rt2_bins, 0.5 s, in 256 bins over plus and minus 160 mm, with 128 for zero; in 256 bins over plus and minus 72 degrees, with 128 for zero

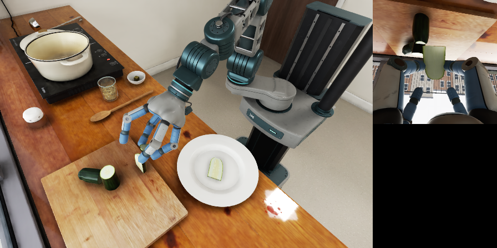R 687 -27 186, 73 6 -68, 39 78 49, 70, tips 0 -38 157, 37 0 158, 0 51 158, -51 0 158. Camera 820 282 646, -44 -49 -75, -77 64 4

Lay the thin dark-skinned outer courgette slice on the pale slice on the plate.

0 61 179 105 119 164 151 147 128 128 128 128 128 128 128 128 128 128 128 128
